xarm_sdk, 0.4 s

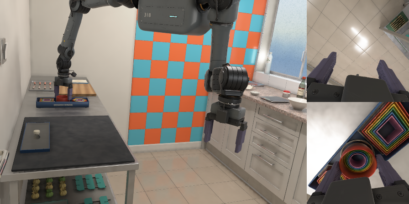R 63 -704 59, 1 0 -100, 34 -94 1, 80. L 274 421 190, 0 0 -100, 0 -100 0, 94. Base. Camera 1080 726 524, -78 -57 -26, -61 79 9
right.set_servo_cartesian([62.8, -704.4, 58.8, 179.7, -0.6, 19.9])
right.set_gripper_position(724)
left.set_servo_cartesian([273.9, 420.6, 190.2, -180.0, 0.0, 0.0])
left.set_gripper_position(850)
base.move(0.0, 0.0, 0.0)

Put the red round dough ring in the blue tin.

right.set_servo_cartesian([63.8, -704.5, 49.5, 179.7, -0.6, 19.9])
right.set_gripper_position(699)
left.set_servo_cartesian([273.8, 420.6, 190.2, -180.0, 0.0, 0.0])
